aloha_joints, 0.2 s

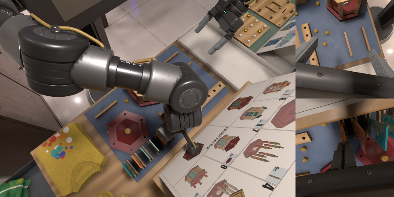R joints 102 -6 -124 52 -69 31 150, 642 -65 142, 0 0 -100, 0 -100 0, 3. L joints 108 51 -107 102 -62 37 31, 493 252 230, -15 -54 -83, -89 45 -13, 110. Torso joints 726. Base. Camera 666 -186 703, -28 23 -93, 67 74 -1
[1.890, 0.887, -1.860, 1.787, -1.081, 0.654, 0.544, 1.00, 1.784, -0.100, -2.162, 0.906, -1.198, 0.541, 2.612, 0.02, 0.726, 0.000, 0.000, 0.000]

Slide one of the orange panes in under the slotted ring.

[1.890, 0.887, -1.860, 1.787, -1.081, 0.653, 0.545, 1.00, 1.788, -0.100, -2.161, 0.908, -1.202, 0.543, 2.611, 0.00, 0.726, 0.000, 0.000, 0.000]
